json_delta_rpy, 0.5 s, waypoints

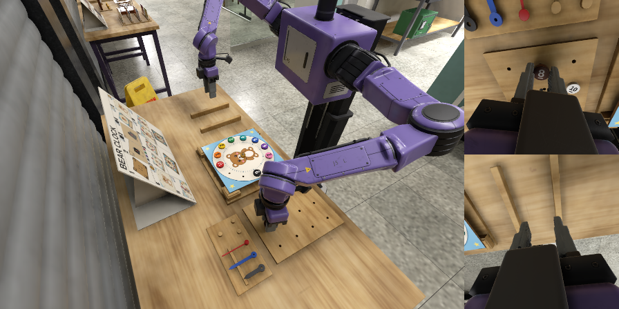R 459 -107 133, 0 0 -100, 17 -99 0, 40. L 449 487 43, 0 0 -100, -16 -99 0, 26. Base. Camera 636 738 646, -21 -65 -73, -95 32 -2

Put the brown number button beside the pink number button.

{"right": {"position": {"x": -0.3, "y": -0.2, "z": 0.2}}, "left": {"position": {"x": -38.0, "y": -90.0, "z": 36.1}, "rotation": {"roll": -0.1, "pitch": 0.1, "yaw": 8.3}, "grip": 0.18}, "base": {"forward": 0.2, "left": -0.1, "turn_left": 0.0}}
